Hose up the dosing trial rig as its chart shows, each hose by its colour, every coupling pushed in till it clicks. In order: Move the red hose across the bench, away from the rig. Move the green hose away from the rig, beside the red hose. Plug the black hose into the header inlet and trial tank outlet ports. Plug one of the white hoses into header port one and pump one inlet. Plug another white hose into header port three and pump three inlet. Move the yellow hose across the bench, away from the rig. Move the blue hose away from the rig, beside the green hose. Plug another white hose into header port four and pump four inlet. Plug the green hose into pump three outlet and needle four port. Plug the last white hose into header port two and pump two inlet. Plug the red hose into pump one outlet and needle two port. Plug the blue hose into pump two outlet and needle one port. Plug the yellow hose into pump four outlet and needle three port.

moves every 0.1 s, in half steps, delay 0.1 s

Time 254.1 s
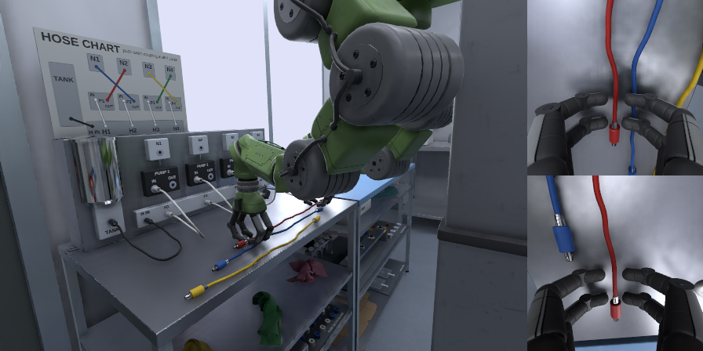C510 R546579500502600502430500571019t518481630i518516630m482516630r482484630e581528431 L484579422499600498578500437018t519518629i518484629m482484630r482516630e519517354

Rt500503499i500495498m500495498r500505498 Lt500497500i500505498m500504498r500495498
Rt500502501i500498501m500498501r500502501 Lt500498502i500502501m500502501r500498501
Rt500504501i500496501m500496501r500504501 Lt500496501i500504501m500504501r500497501
Rt500504501m500497501r500503501 Lt500496502i500503502m500503502r500497502
Rt500504500i500496500m500495500r500504500 Lt500501501i500504501m500504501r500496501
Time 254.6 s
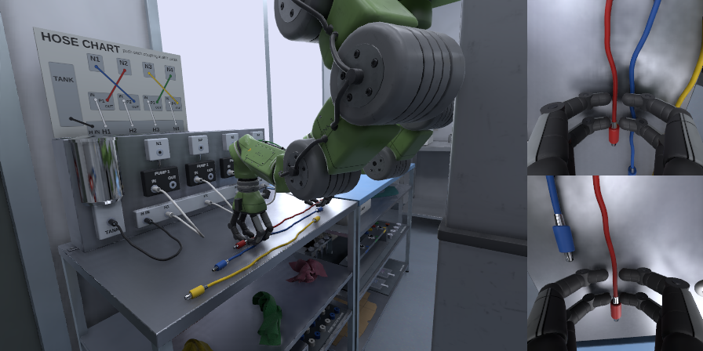C510 R546579499502600502430500571011t518485630i518512630m482512631r482487630e581528431 L484579422499600498577500437012t519515630i518488630m482488630r482513630e519517354

Rt500504500i500495500m500495500r500505500 Li500505500m500505500r500495500
Rt500504500m500501500r500499500 Li500505500m500503500r500495500
Rt500504501i500495501m500501500r500499500 L500504498i500506499m500500499r500500499
Rt500504500i500495500 Li500506499r500500499
Rt500502500i500497500 Li500506499
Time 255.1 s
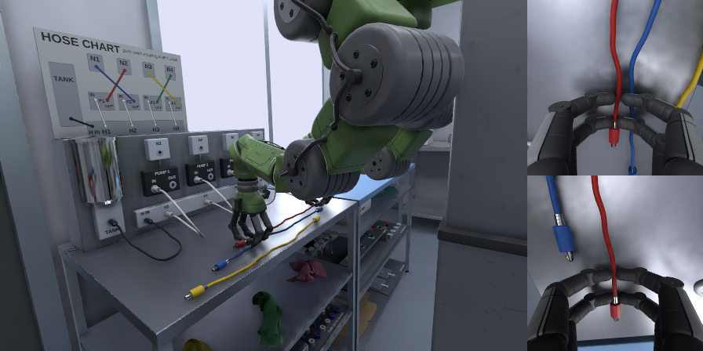C510 R546579500502600502430500571003t518490631i518508631m482511631r482488631e581528431 L484579422499600498578500437005t519515629i518494631m482490631r482510631e519517354

Rt500502498i500496497m500495498r500505498 Lt500499502i500503500
Rt500505496i500492495m500492496r500508496 Lt500497500i500503498m500505498r500496498
Rt500506496i500490494m500490495r500510495 Lt500495499i500506495m500508496r500492496
Rm500491495 Lt500493498i500508494m500510495r500490495
hold
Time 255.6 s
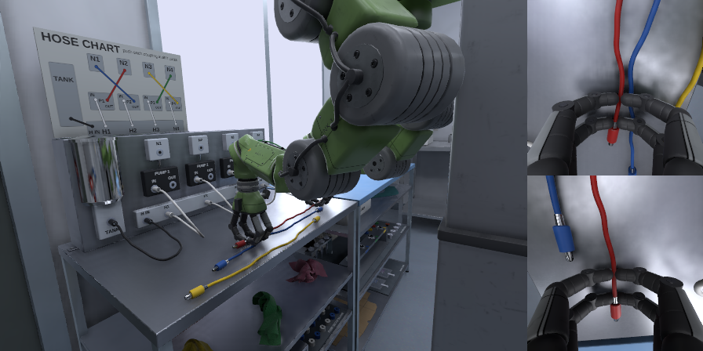C510 R546579500502600502430500571001t518490630i518508631m482509630r482490630e581528431 L484579422499600498578500437001t519514629i518497631m482491630r482510630e519517354

Lm500509495r500490495
Li500509494
Lm500510495
hold
Lt500494498
hold
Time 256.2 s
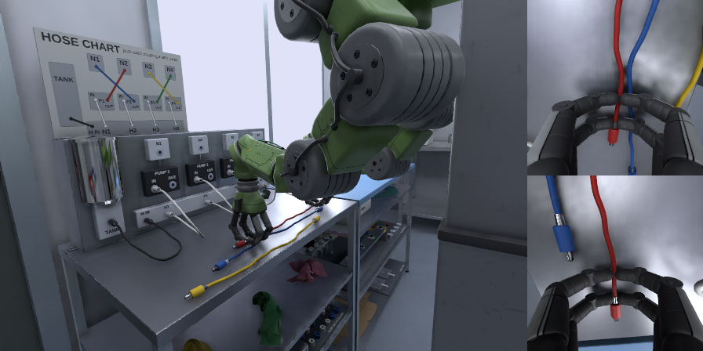C510 R546579499502600502430500571001t518491630i518508631m482509630r482490630e581528431 L484579422499600498577500437000t519513629i518497631m482491630r482510630e519517354

hold
R500494498 L500496498r500490495
R498482498 L500486500
R494456494502496502500 L500462502500504502500
R482432488504490504500 L500438504502512502500i500510494
